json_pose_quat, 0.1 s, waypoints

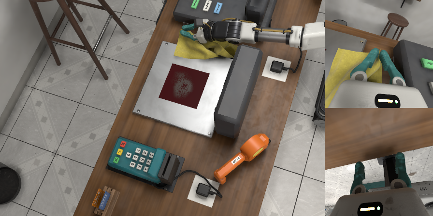R 399 46 53, 0 0 -100, 0 -100 0, 72. L 803 350 46, 94 3 -33, 3 -100 0, 2. Camera 437 1037 1256, 26 -29 -92, -92 -36 -14
{"right": {"position": [0.399, 0.046, 0.053], "rotation": [0.001, 1.000, 0.000, -0.001], "gripper": 0.072}, "left": {"position": [0.803, 0.350, 0.046], "rotation": [0.009, -0.815, -0.011, -0.579], "gripper": 0.002}}

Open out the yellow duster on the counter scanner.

{"right": {"position": [0.399, 0.046, 0.054], "rotation": [0.000, 1.000, 0.000, -0.001]}, "left": {"position": [0.803, 0.350, 0.038], "rotation": [0.008, -0.811, -0.010, -0.585], "gripper": 0.001}}
